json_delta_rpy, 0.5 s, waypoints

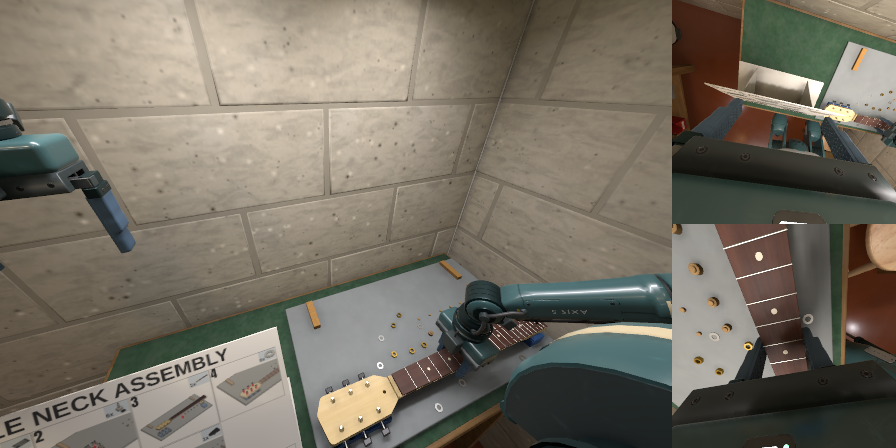R 270 -392 55, 1 2 -100, -100 1 -1, 48. L 414 183 448, 0 0 -100, 0 -100 0, 110. Base. Head -22 32. Camera 113 -34 610, 79 -32 -53, -37 -93 0

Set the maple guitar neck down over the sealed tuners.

{"right": {"position": {"x": -0.3, "y": 1.4, "z": 0.4}, "rotation": {"roll": 0.0, "pitch": 0.2, "yaw": -0.2}, "grip": 0.27}, "left": {"position": {"x": -0.4, "y": 0.4, "z": 0.4}}, "base": {"forward": -0.1, "left": 0.1, "turn_left": 0.0}}
